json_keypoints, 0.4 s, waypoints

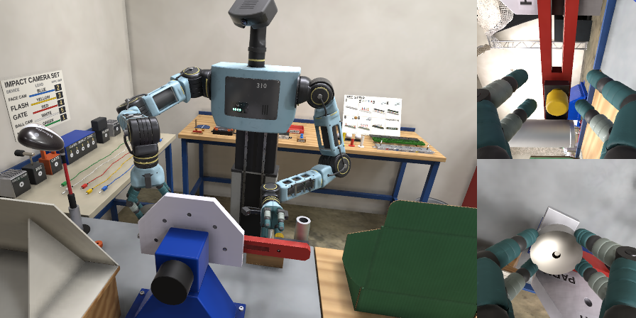R 561 -180 1053, 0 0 -100, -50 86 0, 36, tips 19 -26 131, 19 26 130, -19 27 130, -19 -27 131. L 517 151 1000, 99 16 0, 0 0 -100, 61, tips 18 39 131, 19 -38 132, -19 -31 130, -19 30 130. Base. Camera 1203 190 1513, -90 -19 -39, -22 97 4
{"right": {"points": [561.1, -180.7, 1172.6, 574.8, -204.2, 1052.5, 546.8, -156.2, 1052.7], "thumb": [19.2, -26.1, 130.6], "index": [18.6, 25.8, 130.5], "middle": [-18.6, 27.1, 130.4], "ring": [-18.6, -27.3, 130.5]}, "left": {"points": [398.4, 131.8, 1000.1, 517.0, 150.6, 960.1, 516.8, 151.0, 1040.6], "thumb": [18.5, 39.2, 131.4], "index": [18.6, -37.6, 131.5], "middle": [-18.6, -30.7, 130.3], "ring": [-18.6, 29.8, 130.1]}, "base": [0.0, 0.0, 0.000]}

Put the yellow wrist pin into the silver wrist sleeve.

{"right": {"points": [560.6, -179.3, 1137.4, 570.8, -196.3, 1017.4, 550.5, -161.4, 1017.5], "thumb": [18.4, -16.9, 128.6], "index": [19.6, 10.4, 126.4], "middle": [-17.6, 9.0, 124.3], "ring": [-17.6, -9.4, 124.5]}, "left": {"points": [359.4, 128.0, 1004.9, 478.8, 142.7, 948.6, 477.9, 145.0, 1062.5], "thumb": [18.5, 60.3, 131.3], "index": [18.6, -60.6, 131.3], "middle": [-18.6, -60.9, 131.4], "ring": [-18.6, 60.2, 131.2]}}
